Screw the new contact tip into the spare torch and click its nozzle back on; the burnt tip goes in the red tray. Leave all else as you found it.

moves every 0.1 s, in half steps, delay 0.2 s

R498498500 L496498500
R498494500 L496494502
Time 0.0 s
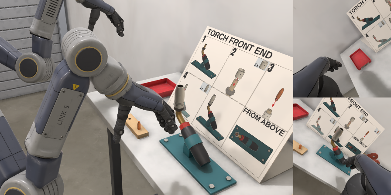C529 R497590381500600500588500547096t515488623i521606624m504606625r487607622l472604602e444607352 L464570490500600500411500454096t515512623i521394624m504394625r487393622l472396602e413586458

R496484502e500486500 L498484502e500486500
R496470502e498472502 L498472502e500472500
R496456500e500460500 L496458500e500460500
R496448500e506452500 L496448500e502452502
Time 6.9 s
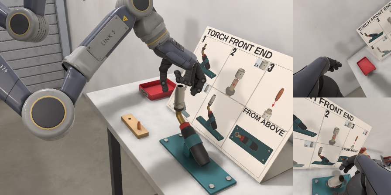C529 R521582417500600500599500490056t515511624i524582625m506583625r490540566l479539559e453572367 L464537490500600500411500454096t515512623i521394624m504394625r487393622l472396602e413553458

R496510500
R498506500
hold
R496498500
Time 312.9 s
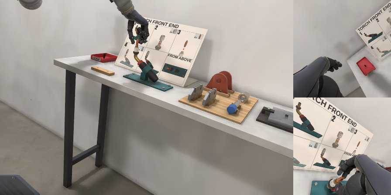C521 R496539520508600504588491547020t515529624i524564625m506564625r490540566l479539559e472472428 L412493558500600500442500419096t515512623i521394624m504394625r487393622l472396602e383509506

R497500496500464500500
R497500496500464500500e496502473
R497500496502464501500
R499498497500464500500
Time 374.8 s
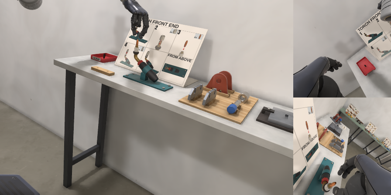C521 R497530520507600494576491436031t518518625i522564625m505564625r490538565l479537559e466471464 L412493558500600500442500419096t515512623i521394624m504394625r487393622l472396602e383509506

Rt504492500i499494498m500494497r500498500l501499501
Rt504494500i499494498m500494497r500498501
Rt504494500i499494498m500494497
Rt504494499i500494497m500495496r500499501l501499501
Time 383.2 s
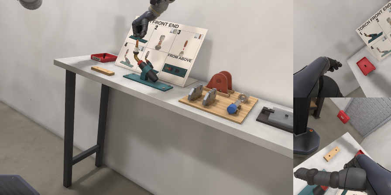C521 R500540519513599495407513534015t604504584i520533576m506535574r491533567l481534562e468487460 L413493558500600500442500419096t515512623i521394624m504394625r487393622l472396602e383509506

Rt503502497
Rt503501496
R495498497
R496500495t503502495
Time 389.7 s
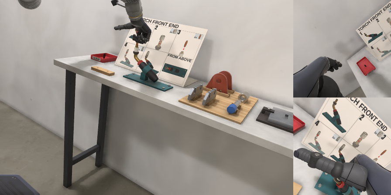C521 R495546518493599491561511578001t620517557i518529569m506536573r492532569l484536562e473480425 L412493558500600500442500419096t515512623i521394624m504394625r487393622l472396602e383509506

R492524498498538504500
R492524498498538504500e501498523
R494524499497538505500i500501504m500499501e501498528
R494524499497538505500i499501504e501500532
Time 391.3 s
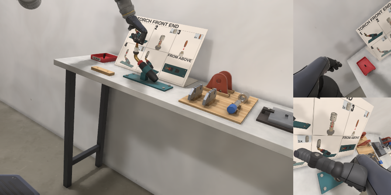C521 R494547520489599499599512512002t620517557i520529567m507538573r492532569l484536562e473476440 L412493558500600500442500419096t515512623i521394624m504394625r487393622l472396602e383509506

R497524501500528504500i498501504
R497522501500534504500e497508532
R497522501500538504500i499501504
R497522501500538504500i500501504m500499501
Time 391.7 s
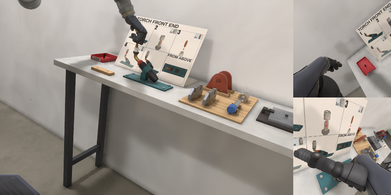C521 R494547521489599501599511497002t620517557i518528567m507539573r492532569l484536562e472477443 L412493558500600500442500419096t515512623i521394624m504394625r487393622l472396602e383509506

R497522501502538505500i501501504
R499522502500538504500i502501504
R499522502500538504500
R497522501501538503500i501501504m500499501
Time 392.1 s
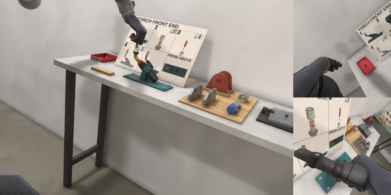C521 R494547521489599504594512469002t620517557i519527567m507539573r492532569l484536562e471477450 L412493558500600500442500419096t515512623i521394624m504394625r487393622l472396602e383509506

R497520501501538503500e492512532
R497520501503538504500i499501503
R497518501503534504500
R498518499501526503500i498502503
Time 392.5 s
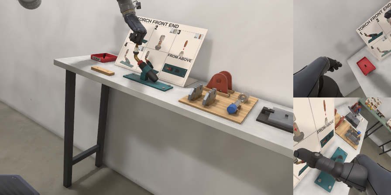C521 R494547522491599507582512445002t620517557i520527567m507540573r492532569l484536562e470479456 L412493558500600500442500419096t515512623i521394624m504394625r487393622l472396602e383509506

R498518499501514503500m500499500
Ri499502502
Ri501502503
Ri502501503
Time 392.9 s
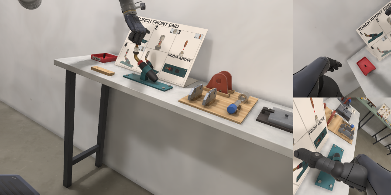C521 R494547522491599508573512433002t620517557i518527566m507540574r492532569l484536562e468480460 L412493558500600500442500419096t515512623i521394624m504394625r487393622l472396602e383509506

hold
R496512498i502500504m500499500
R496508498
R498504499i501500504
R498500499i499501504
R498496499
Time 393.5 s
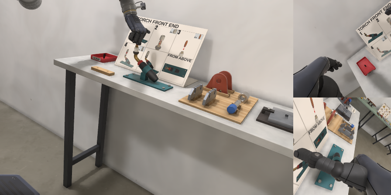C521 R494547522490599508573513433002t620517557i520527566m507540574r492532569l484536562e468480460 L412493558500600500442500419096t515512623i521394624m504394625r487393622l472396602e383509506

R501494498i498502503m500499500
R499492497i499502502m500499499
R499490497i499503501
R500486496i501502501m500499498
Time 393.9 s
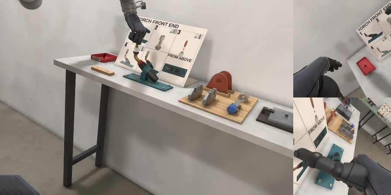C521 R494546523490599509573513433003t620517557i518528569m507541575r492532569l484536562e468480460 L412493558500600500442500419096t515512623i521394624m504394625r487393622l472396602e383509506

R500482496i502502501
R500482496i502502502m500499499
R499484497i502501503
R496486500i500501504
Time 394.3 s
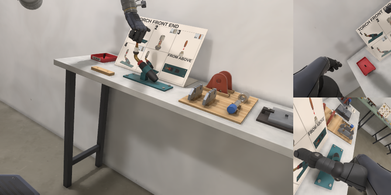C521 R494545522490599509573513433003t620517557i519530569m507540575r492532569l484536562e469479459 L413493559500600500442500419096t515512623i521394624m504394625r487393622l472396602e383509506

R496484500i500501504
R495480502i499502503
R496478500i500502503e496482507
R497476501e496486507
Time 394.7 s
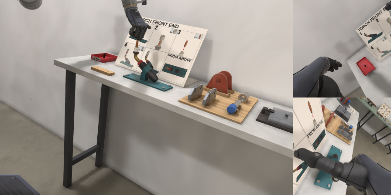C521 R494541522490599509573514433004t620517557i520532574m507540575r492532569l484536562e469478459 L413493558500600500442500419096t515512623i521394624m504394625r487393622l472396602e383509506

R497474501e496488507
R497472501
R496474500
R496478498
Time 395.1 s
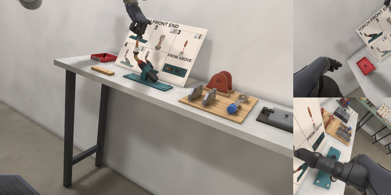C521 R494536523490599509573514433005t620517557i520533576m507540575r492532569l484536562e468474459 L412493558500600500442500419096t515512623i521394624m504394625r487393622l472396602e383509506

R497482496
hold
R496496498
hold
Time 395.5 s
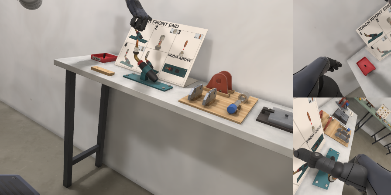C521 R494532522490599509573513433005t620517557i520533576m507540575r492532569l484536562e468472459 L412493558500600500442500419096t515512623i521394624m504394625r487393622l472396602e383509506

hold
Rt484488529i501515533m498519537r499505498l495502498
Rt459479551i503546550m499562551r499506498
Rt429475558i503564543m500560543r499505498l496501498
Rt414482539i502553517r499502500
Ri501529499m501518500r499502499l500501500
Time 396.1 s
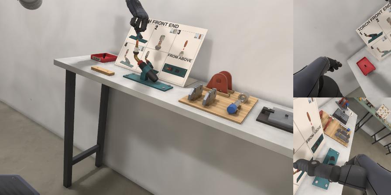C521 R494531522490599509573513433032t605505584i521546610m505557612r491536567l480538560e468472459 L412493558500600500442500419096t515512623i521394624m504394625r487393622l472396602e383509506

Ri501513497
Rt489500500m500505499
Rt494501500m500502499r500501500
hold
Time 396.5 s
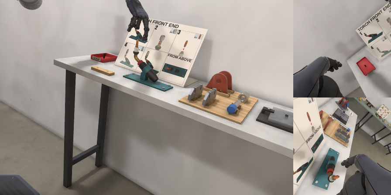C521 R494531522490599509573513433096t521487623i523602626m506605626r490539566l479539559e468472459 L413493558500600500442500419096t515512623i521394624m504394625r487393622l472396602e383509506

R496496495500498500500t498508501i500492500m500492500
R494492486501492498500t499516501i500489500m500488500
R493486474501484498500t500515501i500489500m500488500
R494484468500480500500t500513500i500490500m500488500
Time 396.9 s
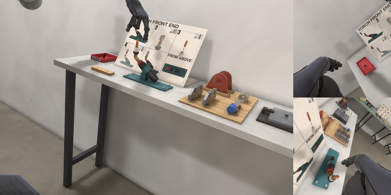C521 R494531522490599509573514433096t515490623i524602625m506605625r490540566l479539560e468472458 L413493558500600500442500419096t515512623i521394624m504394625r487393622l472396602e383509506

R495480461500478500500t500513500i500488500m500488500
R492480455500474500500t500514500i500489500m500488500
R490480450500470500500t500511500i500489500m500488500e510504433
R493482444499468497500t500503500i500495500m500494500e509518426
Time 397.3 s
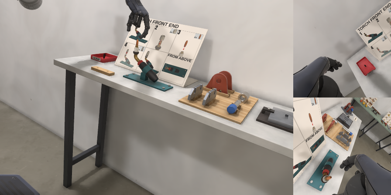C521 R494528515489599508582513444064t515508624i524586626m506588625r490540566l479539560e470469448 L413493558500600500442500419096t515512623i521394624m504394625r487393622l472396602e383509506

R495488441499468497500t500502500i500495500m500495500e506524420
R494492438500468500500t500499500i500499500m500499500e500518419
R491498439500468500500t500505499i500496499m500497499r500500499l500500499e492508419
R489506443501468498500t500501500i500499500m500499500r501500500l500501500
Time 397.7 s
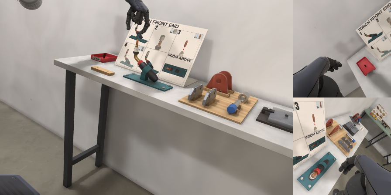C521 R493525503489599505593512465045t515517624i524576626m506578625r490540566l479539560e472471432 L412493558500600500442500419096t515512623i521394624m504394625r487393622l472396602e383509506

R489512443501466498500t500506499i500496499m500497499r500500499l500500499
R490516441500466500500t500499500i500501500m500499500r500500501l500500501
R490516441500468500500i500501500
R489514443498468499500m500500501e466514422
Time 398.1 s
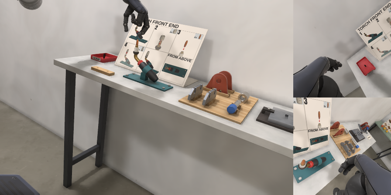C521 R492526492489599503598511486040t515520624i524574625m506575625r490540566l479539559e469473413 L412493558500600500442500419096t515512623i521394624m504394625r487393622l472396602e383509506

R491514443499468497500e460510425
R493512444501468498500e454516424
R491512443500468500500e449518428
R489514443500468500500
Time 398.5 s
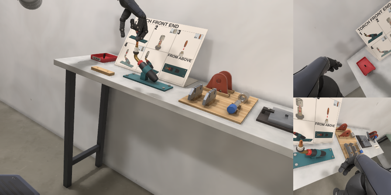C521 R490530477490599499598510515040t515519624i524574625m506574625r490540566l478539560e462477395 L413493558500600500442500419096t515512623i521394624m504394625r487393622l472396602e383509506

R491516443500466500500
R493520444501466498500
R493520453501472498500
R493514469500482500500
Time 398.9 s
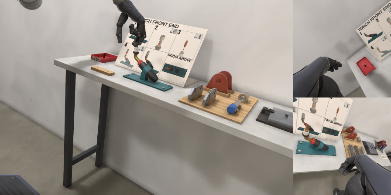C521 R489533466490599497593510536041t515519624i524574625m506574625r490540566l478539560e449482379 L412493558500600500442500419096t515512623i521394624m504394625r487393622l472396602e383509506

R497510485498488499500e485534490
R497508492499488497500e487610504
R497510485500490500500e479662523
R497512480499492502500e478632529
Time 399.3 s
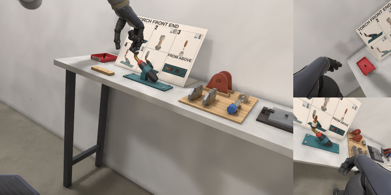C521 R488537458492600496584509553041t515519624i524574625m506574625r490540566l478539560e441488373 L412493558500600500442500419096t515512623i521394624m504394625r487393622l472396602e383509506

R497514480500490500500e477588526
R496524478498482499500e467604542
R497538471498472499500e455626565
R496550473498468499500e452612570
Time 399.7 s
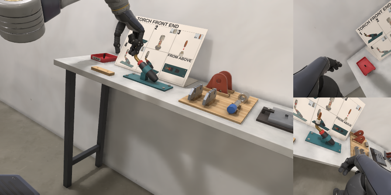C521 R488540454492600496580509560041t515519624i524574625m506574625r490540566l478539560e436516377 L413493558500600500442500419096t515512623i521394624m504394625r487393622l472396602e383509506

R496556478498468499500e457582561
R498556486499472497500e465558550
R501554489499480497500e471542543
R501554494500488500500e472536542
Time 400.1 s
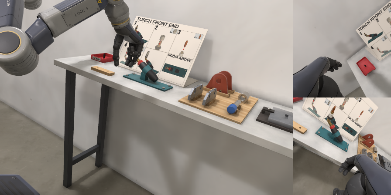C521 R488550448494600494565509576041t515519624i524574625m506574625r490540566l478539560e426539391 L413493558500600500442500419096t515512623i521394624m504394625r487393622l472396602e383509506

R497556496e470534545
R497554496e469532542
R500550496e473526538
R502544496e480522535
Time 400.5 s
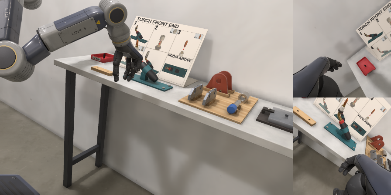C521 R489563447494600493557509582041t515519624i524574625m506574625r490540566l478539560e418548401 L412493558500600500442500419096t515512623i521394624m504394625r487393622l472396602e383509506

R502536501e484518535
R500532500e484514530
R496526498e485510524
R496514498
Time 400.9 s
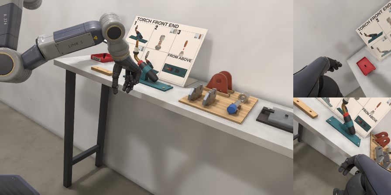C521 R489573447495600493557509582041t515519624i524574625m506574625r490540566l478539560e413553409 L412493558500600500442500419096t515512623i521394624m504394625r487393622l472396602e383509506

hold
hold
hold
hold
R497498501
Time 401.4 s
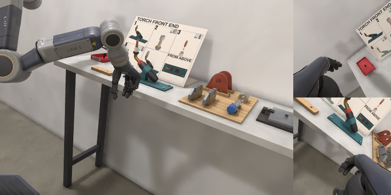C521 R489577446495600493557509582041t515519624i524574625m506574625r490540566l478539560e411555412 L412493558500600500442500419096t515512623i521394624m504394625r487393622l472396602e383509506

hold
R498498499
R498498499
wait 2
R498498499498494499500
R498498499498484499500e515496497
R497498501497476501500e523496499
R497498501497470501500e528494499
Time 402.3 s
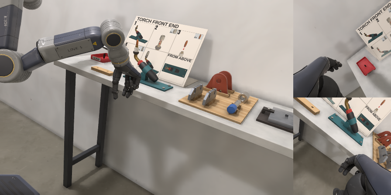C521 R490577446495600492554509584041t515519624i524574625m506574625r490540566l478539560e412555412 L412493558500600500442500419096t515512623i521394624m504394625r487393622l472396602e383509506

R497498501497466501500
R498498499496466503500
R496498500496466503500
R496498500496466500500
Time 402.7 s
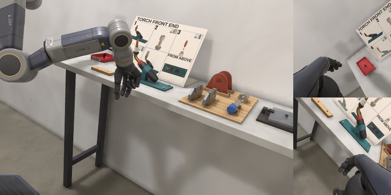C521 R490577446496599489533512594041t515519624i524574625m506574625r490540566l478539560e417553411 L413493558500600500442500419096t515512623i521394624m504394625r487393622l472396602e383509506

R496500500496466500500
R497500501496466500500
R497498501496466500500
R497498501497466501500
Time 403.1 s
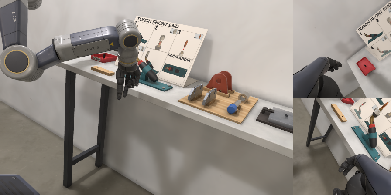C521 R490577446499599485507515599041t515519624i524574625m506574625r490540566l478539560e423550407 L412493558500600500442500419096t515512623i521394624m504394625r487393622l472396602e383509506

R497498501497466501500
R496498498496466498500
R496498500496466498500
R496498500496468500500
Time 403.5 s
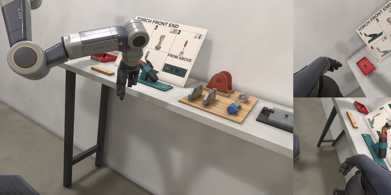C521 R490577446503598482481518597041t515519624i524574625m506574625r490540566l478539560e429547406 L413493558500600500442500419096t515512623i521394624m504394625r487393622l472396602e383509506

R498498499496474498500
R498498499498482499500
R496498500500490500500
hold
